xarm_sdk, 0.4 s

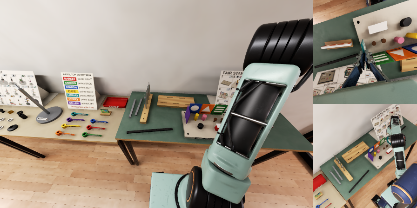R 447 -319 132, 0 0 -100, 0 100 0, 4. Base. Camera 1 140 618, 70 4 -72, 6 -100 0
arm.set_servo_cartesian([447.1, -319.5, 131.6, -179.9, 0.2, 179.7])
arm.set_gripper_position(22)
base.move(0.0, 0.0, 0.0)

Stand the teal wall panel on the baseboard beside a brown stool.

arm.set_servo_cartesian([447.4, -320.6, 127.0, -179.9, 0.2, 179.7])
arm.set_gripper_position(0)
